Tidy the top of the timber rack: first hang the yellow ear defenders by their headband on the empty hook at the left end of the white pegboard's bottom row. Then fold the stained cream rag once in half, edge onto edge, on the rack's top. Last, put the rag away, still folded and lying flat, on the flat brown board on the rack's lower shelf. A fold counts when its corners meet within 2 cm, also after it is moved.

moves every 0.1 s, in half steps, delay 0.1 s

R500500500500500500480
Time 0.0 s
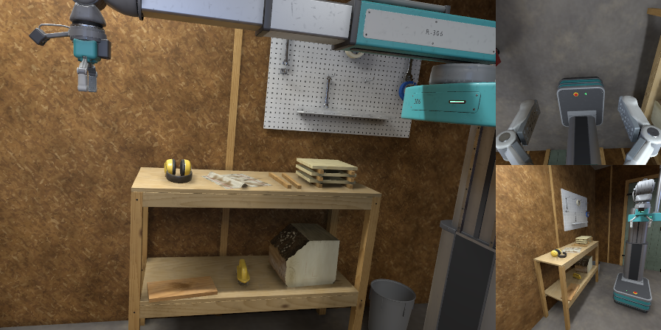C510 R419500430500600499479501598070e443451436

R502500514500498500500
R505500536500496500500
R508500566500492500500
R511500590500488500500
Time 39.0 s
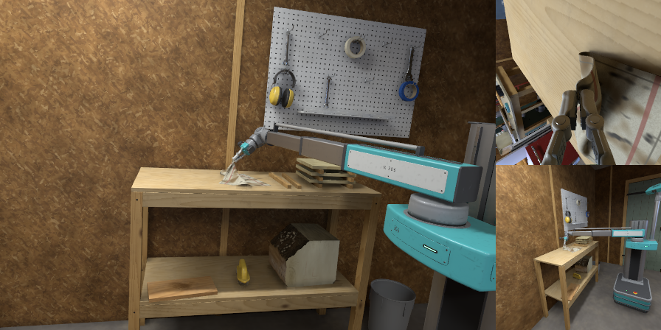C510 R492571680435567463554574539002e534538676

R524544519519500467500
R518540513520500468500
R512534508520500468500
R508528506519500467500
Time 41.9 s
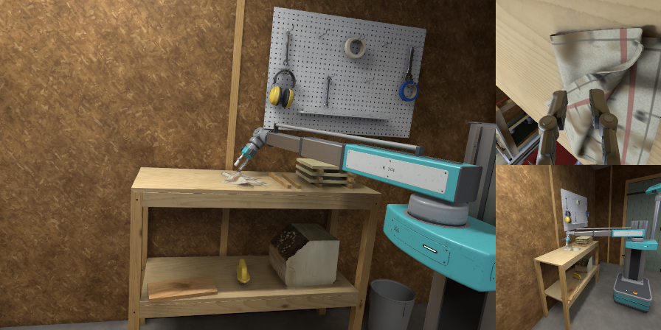C510 R495576670446578469572562532021e534538666

R463502406487522491500
R465506407489520486500
R465510407492520480500
R465514412497520479500
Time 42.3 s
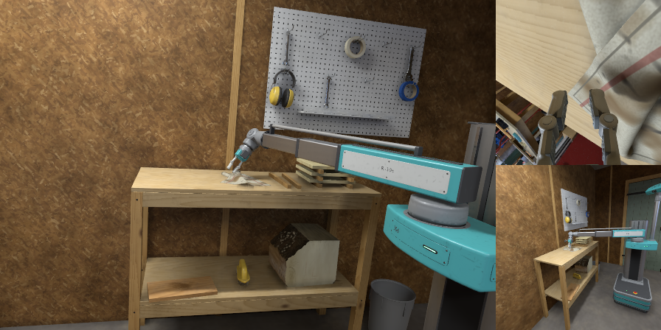C510 R487577649448580470581557514021e527538646

R471520423502518474500
R477524438507516472500
R484524461512510470500
R492522480515504469500
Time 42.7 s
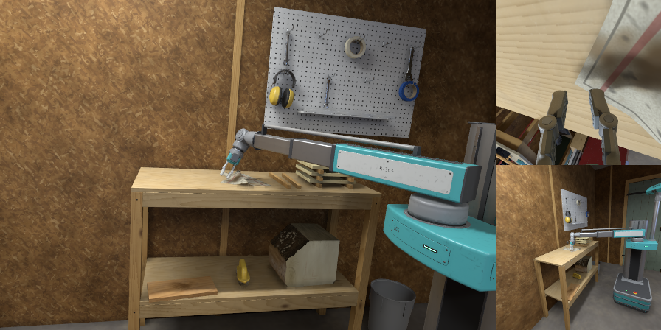C510 R481582633462590478592540503021e517538627

R495520493515502469500
R495516496517502470500
R495512497517500470500
R496508498517500470500
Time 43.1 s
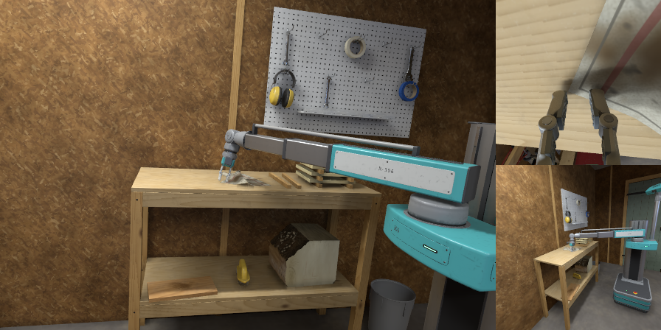C510 R480586632483598491598517505021e506538619

R498506499514500476500
R498504499511500483500
hold
R497500501501500498500
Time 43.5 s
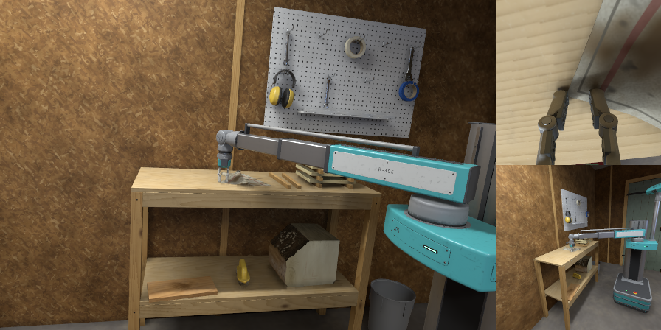C510 R479587631500600500600500506021e498538614

hold
hold
hold
R500500500500500500490
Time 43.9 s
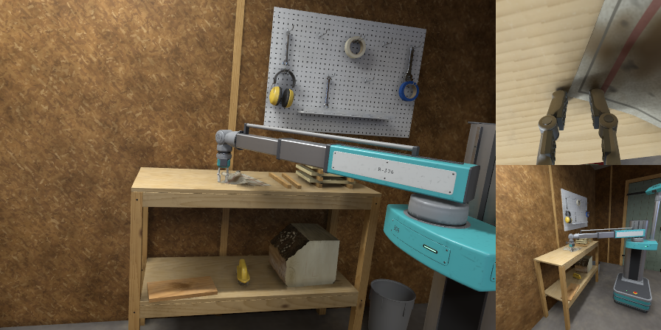C510 R479587631500600500600500506021e497538614

R500500500500500500490
R500500500499498502490
R500500500499498502492
R499500502499500502494
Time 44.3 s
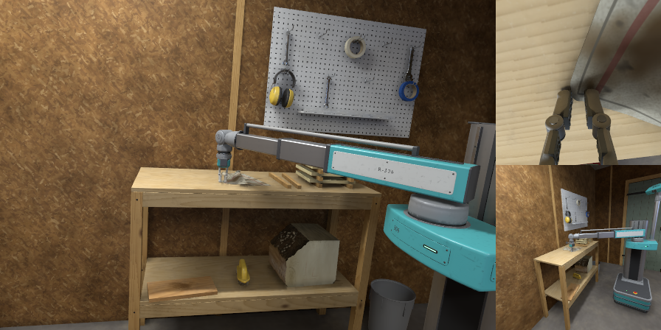C510 R479587631500600500600500506010e497538614

hold
hold
R502500501
hold
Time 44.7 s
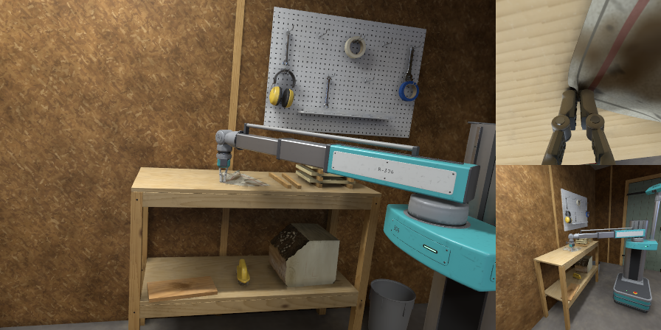C510 R479587631500600500600500506002e497538614

R500500500500500500500
hold
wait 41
R502500501500500509500
R504500500498500517500
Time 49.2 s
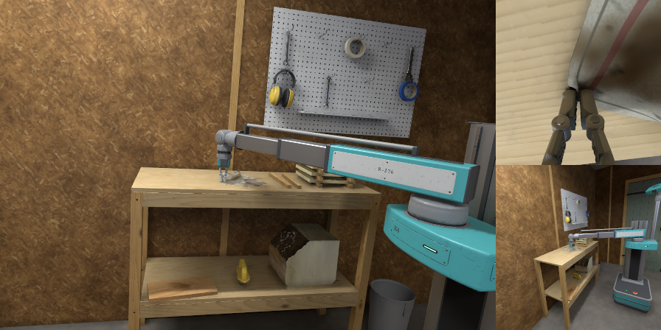C510 R479587631500600500600500506002e497538614

R507496499498500528500
R509492500498500535500
R515486501499500539500
R515482501499500539500
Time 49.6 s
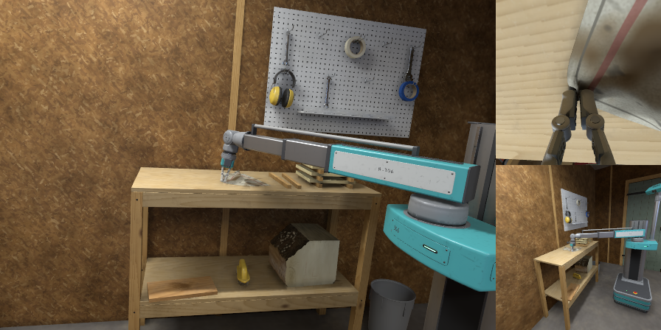C510 R481586631481598499598519506002e507538614

R520478501497500538500
R524474501497498538500
R530468502499498539500
R535464502499500539500
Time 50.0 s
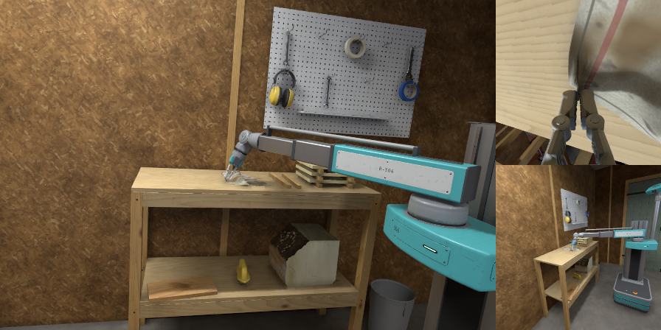C510 R485581632454588497588547506002e523538614

R541462502497500538500
R548458501498500537500
R559454502499500538500
R570454503498500535500
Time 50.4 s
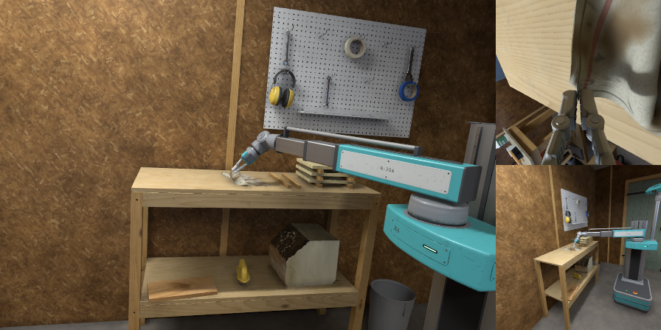C510 R494573632430571496571570505002e542538614

R578466505498500526500
R582484505
R582510505499500493500
R581532504501500476500
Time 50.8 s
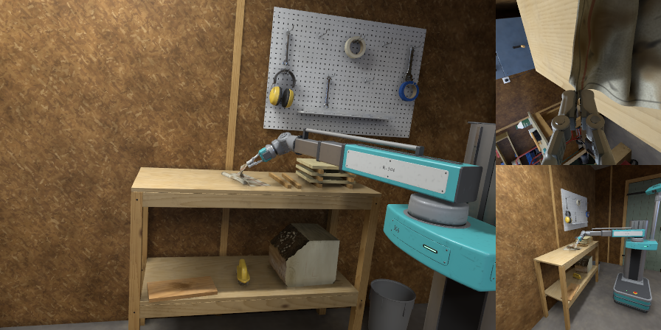C510 R511566633418557496557582504002e563538613

R569542505502500468500
R554544504502500463500
R538546503501500461500
R529542501502500459500
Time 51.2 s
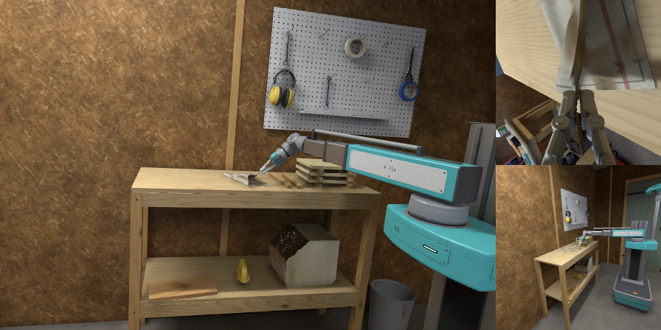C510 R526574634432573496573568505002e570538613

R520538501501500461500
R513532502501500462500
R506522501502500468500
R503514499502500477500
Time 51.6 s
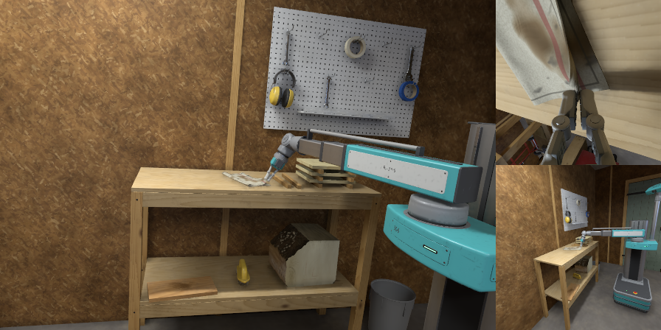C510 R531582634456590497589544506002e564538614

hold
R500502500500500496500
hold
hold
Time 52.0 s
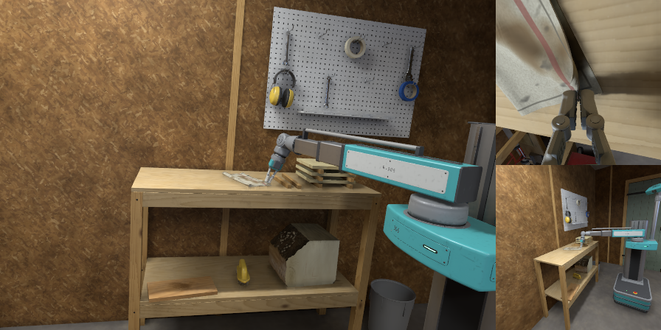C510 R531584634466594498594534506002e560538613

R500500500500500500513
hold
hold
hold
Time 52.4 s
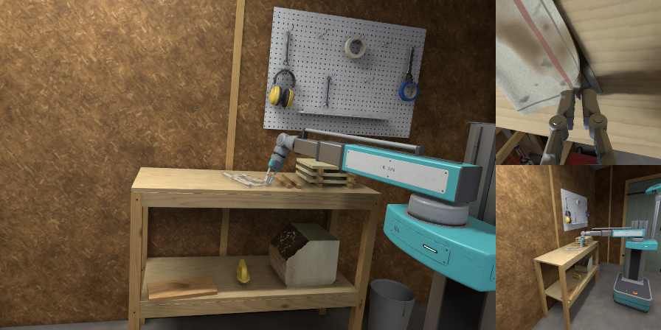C510 R531584634466594498594534506010e560538613

R500502500503500499500
R498506499510502489500
R496510498518504477500
R496508498520504472500
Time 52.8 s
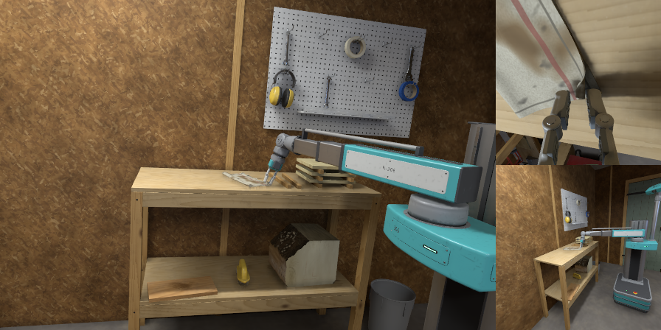C510 R531585634469595501595531507015e558538612

R498504499521504470500
R498500499523504471500
R502496496521502475500
R514498498512502484500
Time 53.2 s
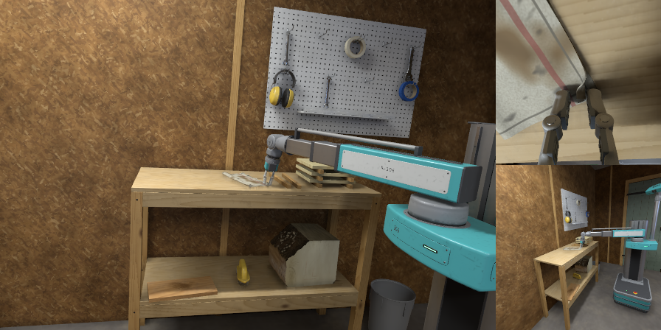C510 R530586634491598518599508507015e549538605

R529498501504502493500
R537500502
R535498502503500499500
R522496500509500500500
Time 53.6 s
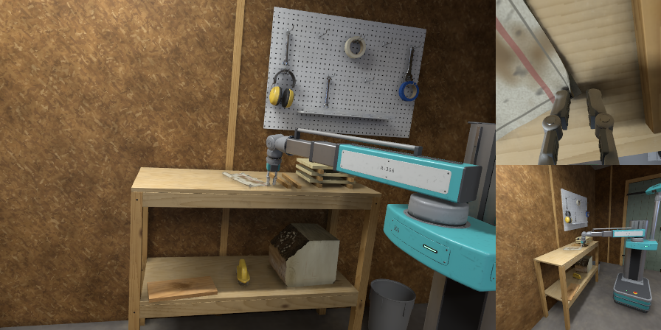C510 R536586634498597523600500506015e551538602

R512492499515500501500
R505486498524500501500
R503480499531500504500
R490480511524506514500
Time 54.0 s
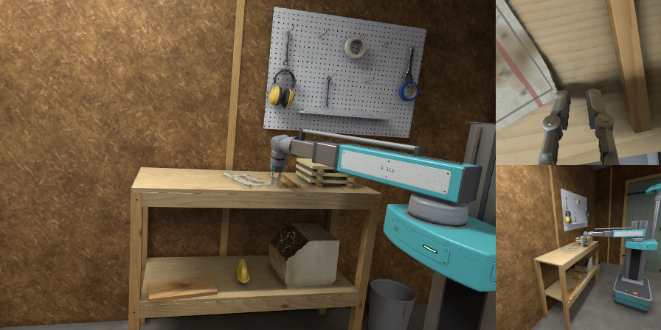C510 R539584634498594534600500506015e554538597

R477486524515512525519
R467490535507516530500
R465490536503518530500
R464490538500518531500
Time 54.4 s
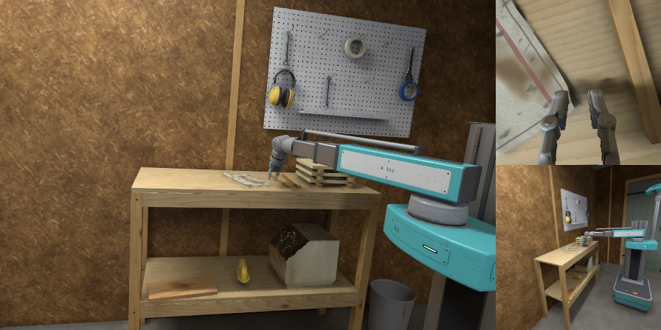C510 R535581638487587547599515498022e555538595

R461492539498518530500
R461492539497518530500
R460492541494520530500
R458492544492522530500
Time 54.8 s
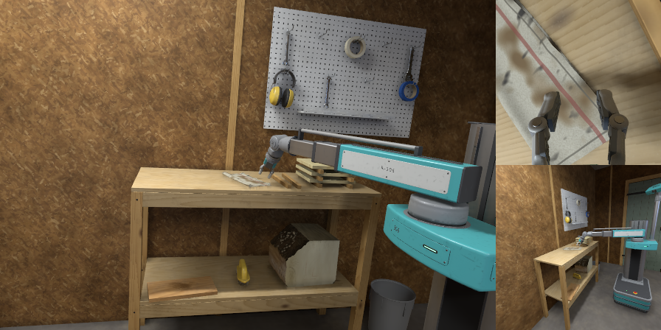C510 R527579647474584549592537484034e553538602

R455492547492522525500
R451496550489524522500
R448500552487528518500
R447504554486530515500
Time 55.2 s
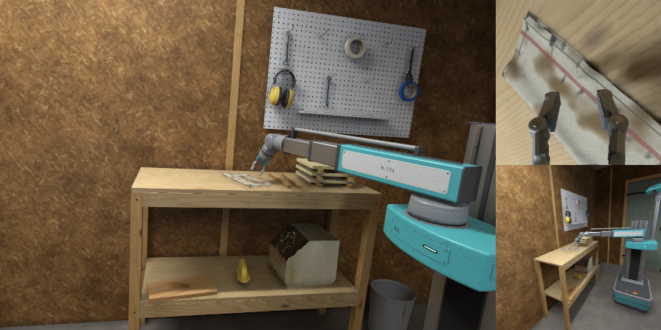C510 R517578657467581548578552466034e547538613

R448506552483528512500
R448508552482528509500
R447510550480528508500
R449512549479528506500
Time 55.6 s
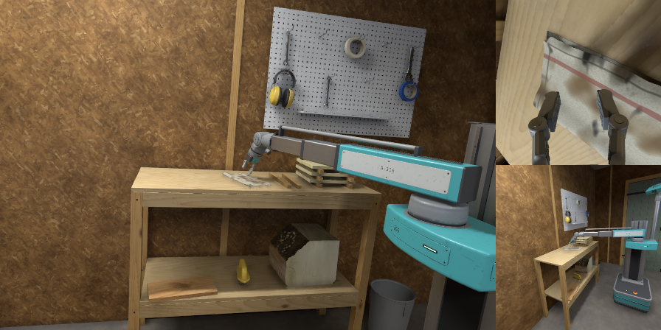C510 R505579669469584545563553444034e534538626

R455514547477526502500
R467518535473520496500
R479520521472514489500
R489520513470508483500
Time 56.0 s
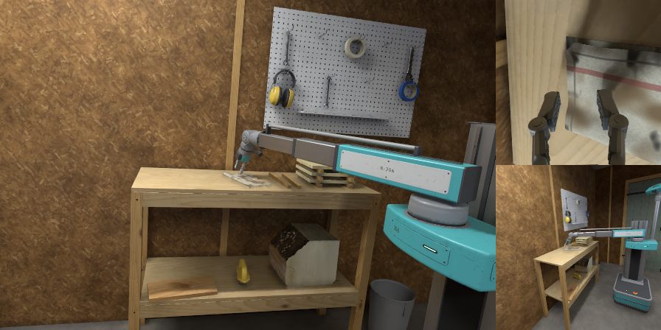C510 R495583678476591534550542424034e521538641

R494518508469504481500
R497514505470502479500
R496508503472500480500
R496506503477500484500
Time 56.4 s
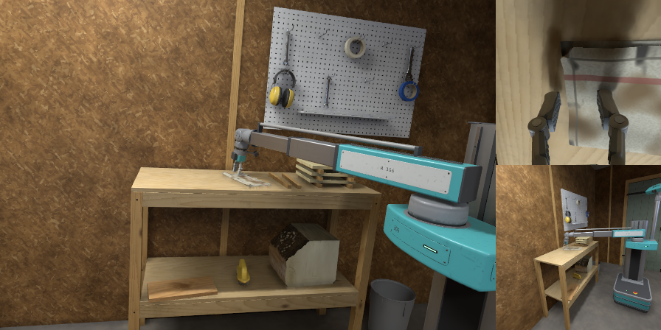C510 R494586680491599514551516415034e512538654

R499504502483500489500
R499502502492500494500
hold
hold
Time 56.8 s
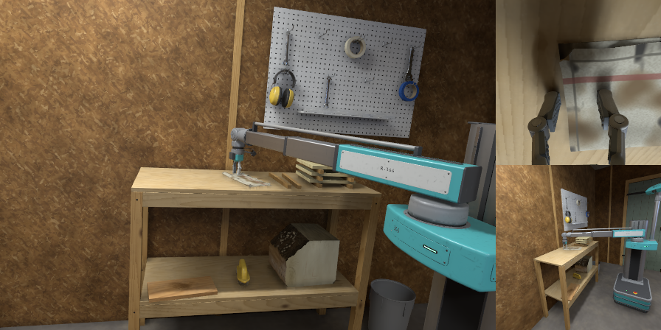C510 R493587681500600500551500414035e507538660

hold
R500498500500500500465
hold
R500500500
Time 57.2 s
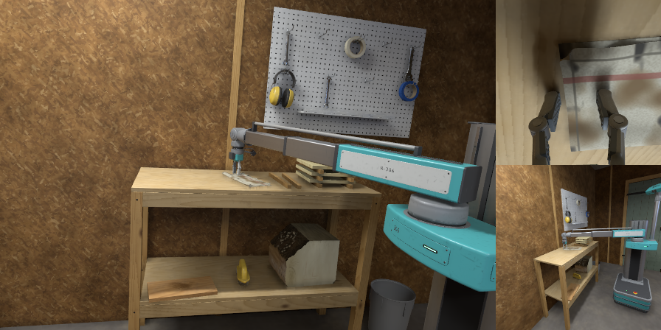C510 R493587681501600500551499414032e507538661

hold
hold
hold
hold
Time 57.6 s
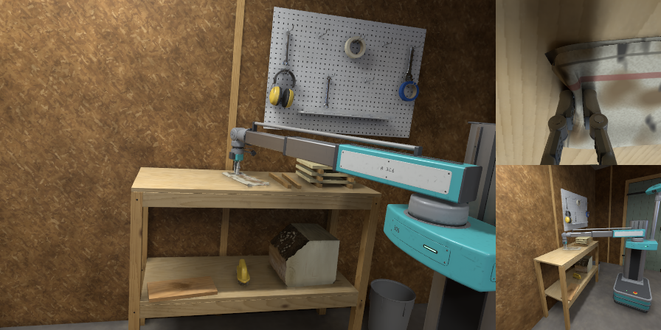C510 R493587681501600500551499414007e507538661

hold
hold
hold
R500500500506498505500
R500500500513498509500
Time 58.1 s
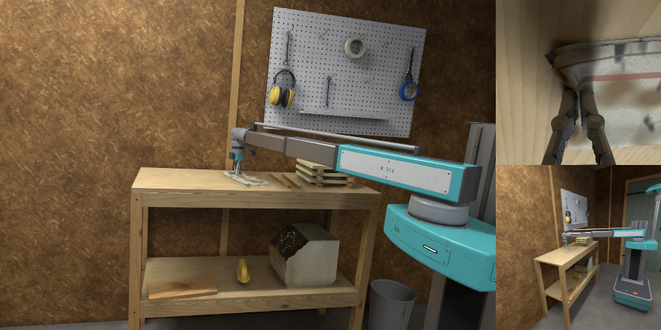C510 R493587681500600500551500414003e507538661

R501498498522500513500
R502494496528500516500
R503490495529500519500
R506484492531500519500
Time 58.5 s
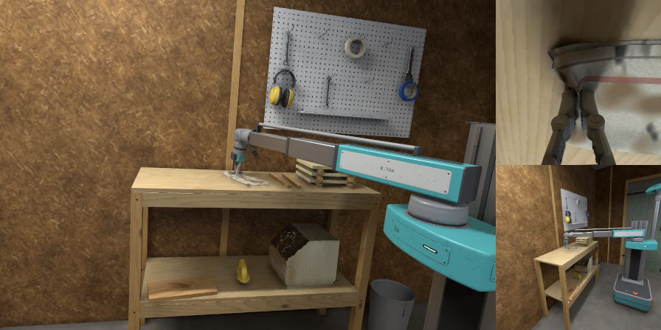C510 R493586680490598517551519416003e512538653

R508480488531500518500
R507478486530500517500
R508476484530500517500
R510472480529500519500
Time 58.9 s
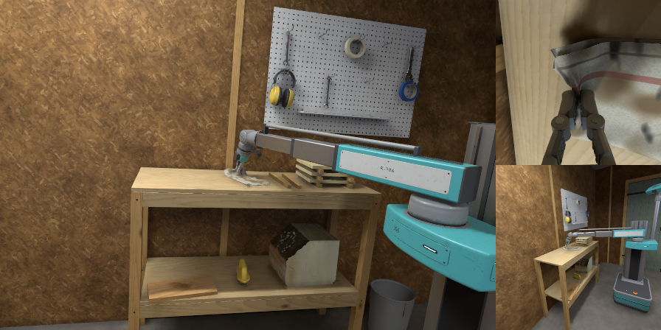C510 R495582678477590538546544423003e520538640

R512468475529498519500
R513466473530498517500
R516462472530500517500
R518460473529500519500
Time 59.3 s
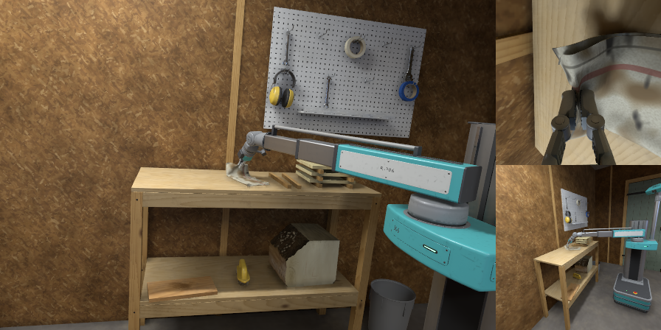C510 R498575672466576556539565435003e528538626

R520458472529498519500
R523456471528496516500
R524456469528492516500
R523454467527488518500
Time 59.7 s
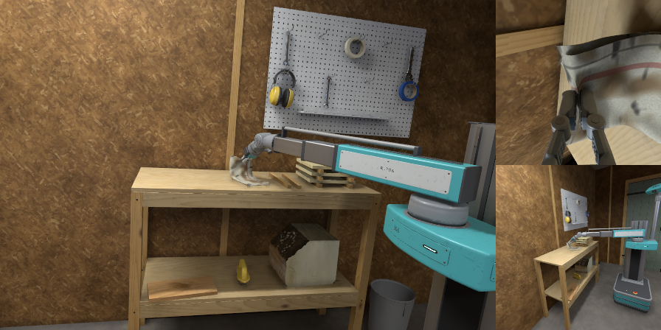C510 R503566666456557569531582452003e537538613

R522454464524486519500
R522454464523484518500
R521456466523484518500
R519456465521486517500
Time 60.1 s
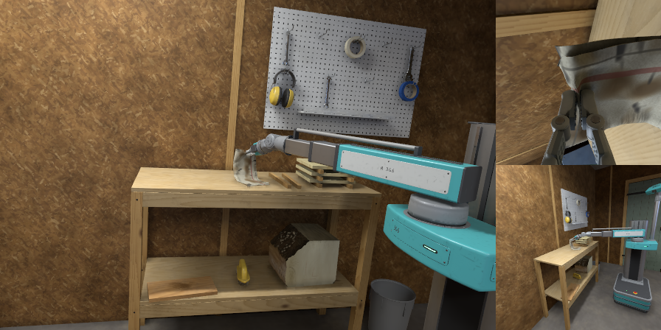C510 R508556658442537572523593471003e548538603

R516458468521490517500
R515460474519494516500
R515464478515496514500
R513468482514498512500
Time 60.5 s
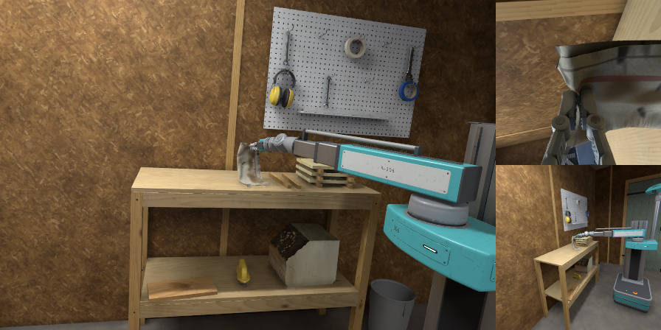C510 R511548652434519573513598486003e557538596

R511472483513498511500
R510474485511498510500
R509476487511498510500
R507476486509498509500
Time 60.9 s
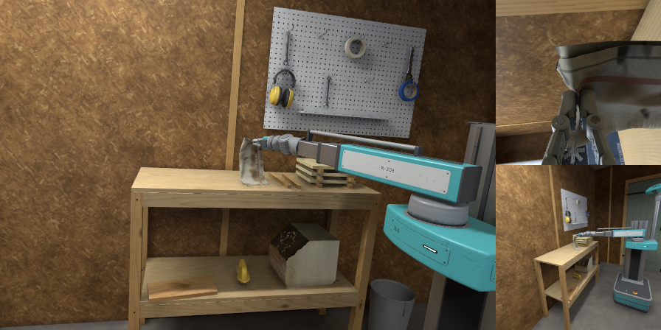C510 R514542648432508573505600495003e560538592

R507478486509496509500
R508476484509496509500
R507474481511496510500
R505472476513496511500
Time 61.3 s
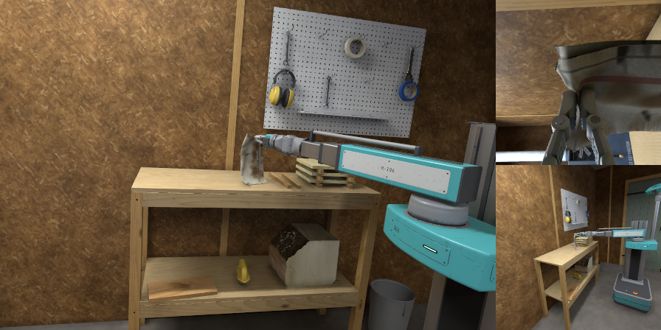C510 R516537645430498572498600501003e563538589

R503468470514494513500
R503464462514490516500
R503474439510484512500
R498488417505478504500
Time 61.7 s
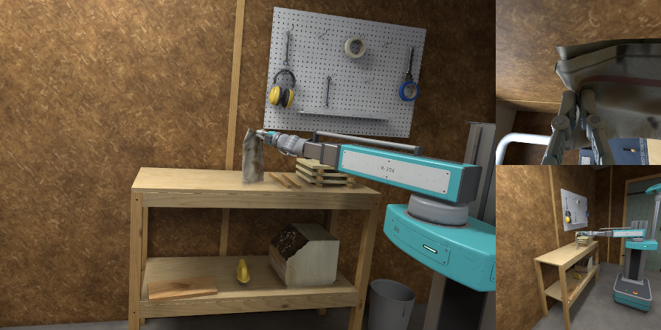C510 R517531637427484566488599510003e565538585

R492496407502476501500
R486498406500476500500
R484500405500476500500
R484500405500476500500
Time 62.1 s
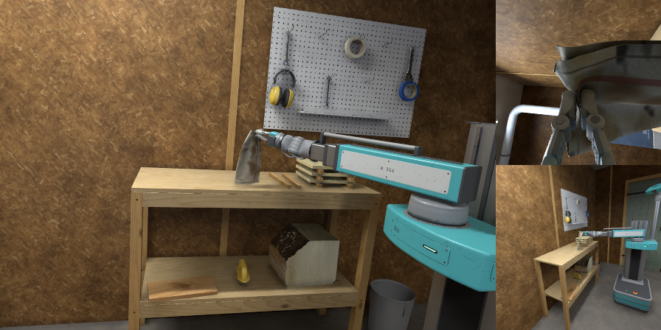C510 R515530617417483553485598509003e569538572

R486500406500476500500
R486500406500476500500
R490500406500476500500
R493500410500476500500
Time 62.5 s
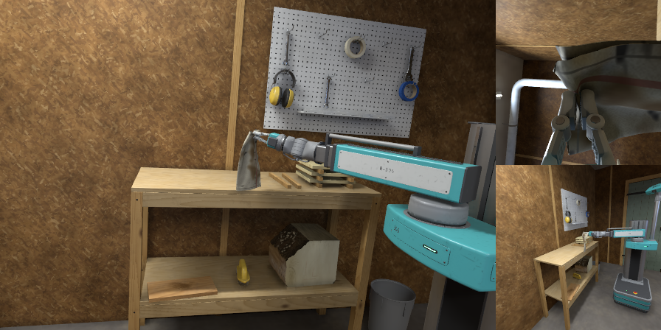C510 R512530596409483537484598507003e571538560

R494500426500480500500
R497500447500486500500
R498500472
hold
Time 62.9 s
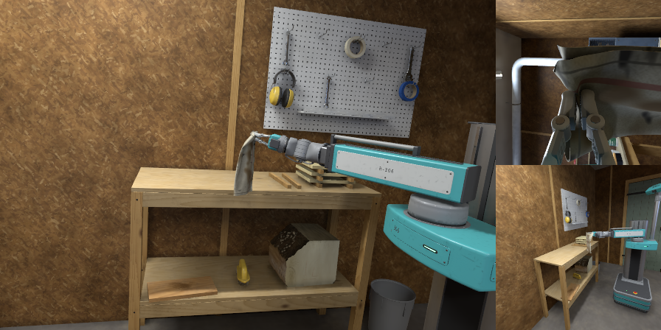C510 R511530581405483525483599504003e573538550

hold
hold
hold
hold
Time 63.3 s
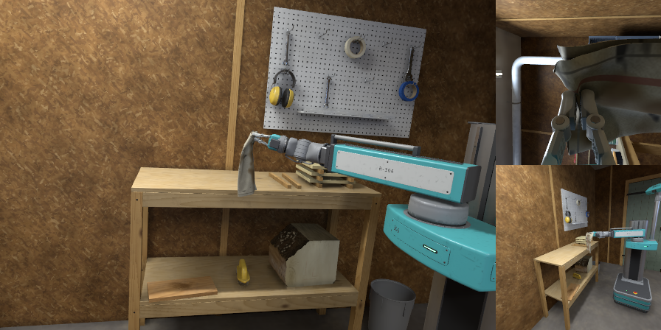C510 R511530581405483525483599504003e573538550

hold
hold
hold
hold
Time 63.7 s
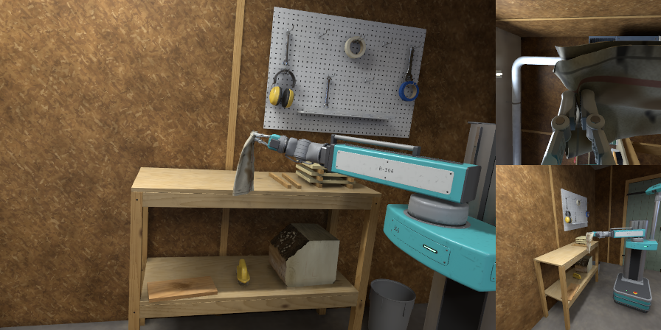C510 R511530581405483525483599504003e573538550

hold
hold
hold
hold
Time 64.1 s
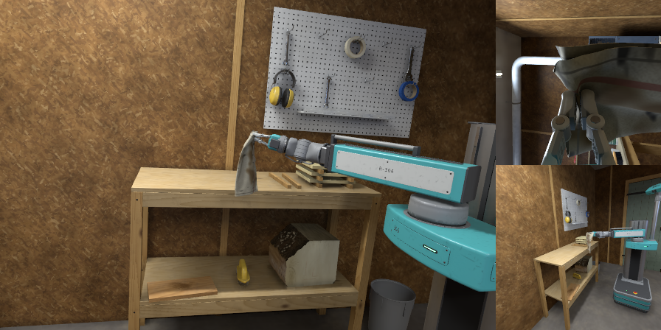C510 R511530581405483525483599504003e573538550

hold
hold
hold
hold
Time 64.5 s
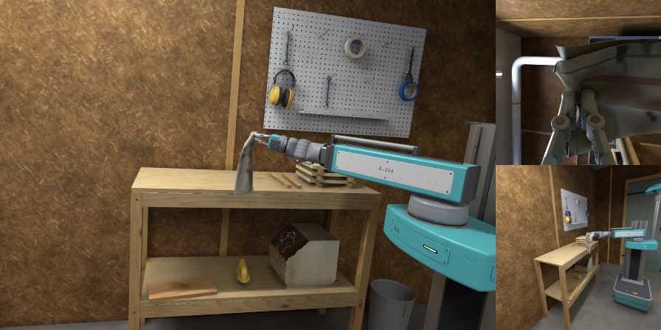C510 R511530581405483525483599504003e573538550

hold
hold
hold
hold
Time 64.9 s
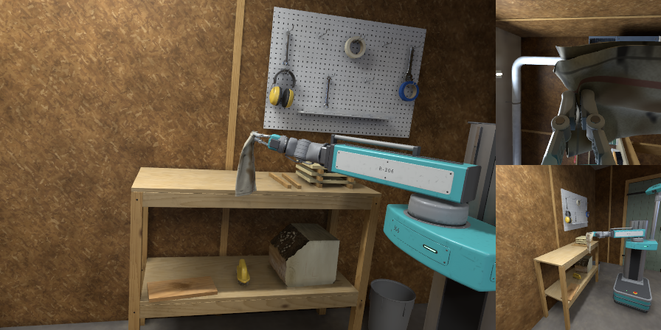C510 R511530581405483525483599504003e573538550

hold
hold
hold
hold
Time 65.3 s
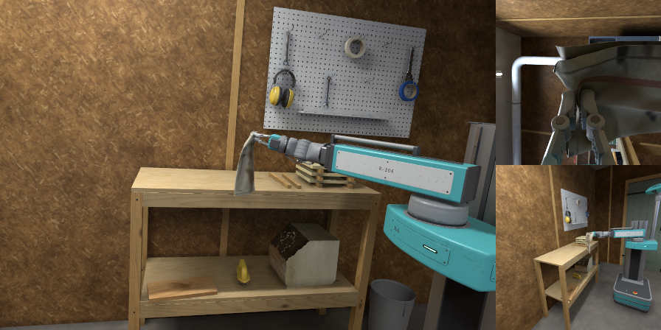C510 R511530581405483525483599504003e573538550

hold
hold
hold
hold
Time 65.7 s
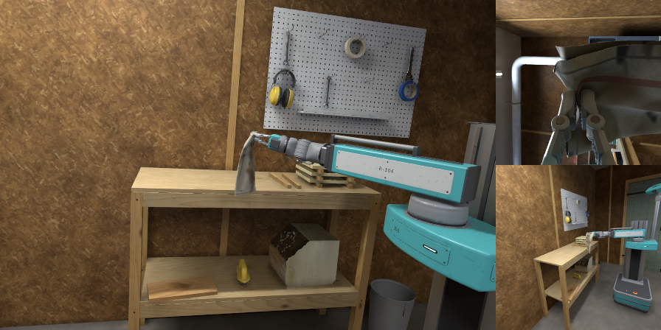C510 R511530581405483525483599504003e573538550

hold
hold
hold
hold
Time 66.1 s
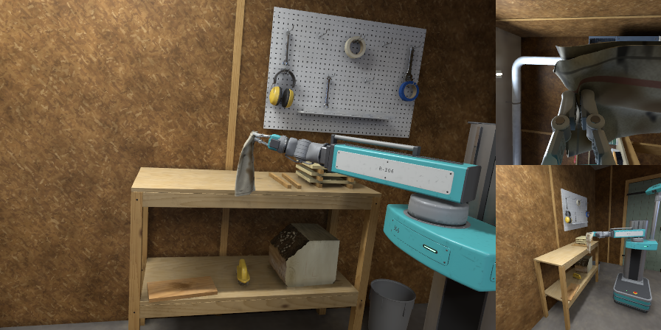C510 R511530581405483525483599504003e573538550

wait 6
R500502500
R500508500e502510501
R500516500e502516501
R500522500e502524501
